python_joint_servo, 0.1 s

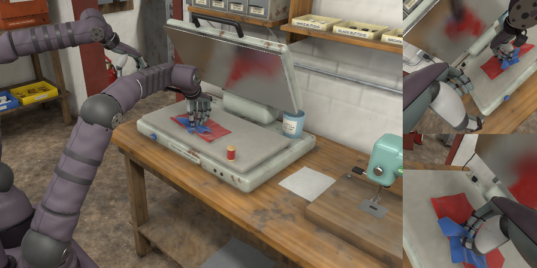R joints -30 35 -11 71 -11 45 -3, 713 -40 867, 0 0 -100, 90 44 0, 0, tips 17 33 140, 22 46 141, 6 44 142, -13 42 136, -28 45 121. L joints -35 7 -9 85 -26 60 16, 584 155 1017, 1 -1 -100, -98 20 -1, 56, tips 15 -6 139, 21 -77 140, 4 -77 140, -13 -78 136, -27 -81 121. Torso joints 244. Camera -120 -931 1498, 61 62 -49, 71 -70 0
right.servo_j([-0.532, 0.619, -0.185, 1.233, -0.191, 0.781, -0.047])
right.gripper.move(0.000)
right.move_thumb(0.017, 0.033, 0.140)
right.move_index(0.022, 0.046, 0.141)
right.move_middle(0.006, 0.044, 0.142)
right.move_ring(-0.013, 0.042, 0.136)
right.move_little(-0.028, 0.045, 0.121)
left.servo_j([-0.614, 0.130, -0.163, 1.489, -0.462, 1.042, 0.283])
left.gripper.move(0.056)
left.move_thumb(0.015, -0.006, 0.139)
left.move_index(0.021, -0.077, 0.140)
left.move_middle(0.004, -0.077, 0.140)
left.move_ring(-0.013, -0.078, 0.136)
left.move_little(-0.027, -0.081, 0.121)
torso.move(0.244)

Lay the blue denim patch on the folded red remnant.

right.servo_j([-0.528, 0.628, -0.181, 1.215, -0.190, 0.790, -0.049])
right.move_thumb(0.018, 0.067, 0.125)
right.move_index(0.018, 0.027, 0.131)
right.move_middle(0.005, 0.032, 0.135)
left.move_ring(-0.012, -0.077, 0.136)
